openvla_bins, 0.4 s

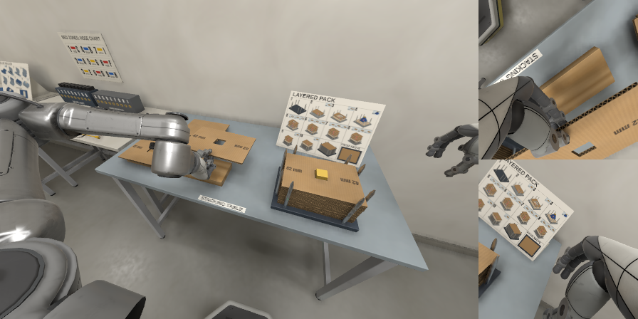R 550 6 432, 1 69 72, 33 -68 65, 56, tips 13 15 134, 26 87 135, 7 87 135, -11 43 71. L -110 -16 589, 31 -51 80, 4 -83 -55, 2, tips 16 -38 134, 25 -55 135, 7 -56 134, -11 -46 60. Base. Head 14 41. Camera 554, 0 -75 -66

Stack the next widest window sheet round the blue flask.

128 128 128 128 128 128 138 128 128 128 128 128 128 128 128 128 128 128 128 194 126 94 139 130 126 0 128 128 128 128 128 128 128 127 128 128 128 128 128 128 128 128 128
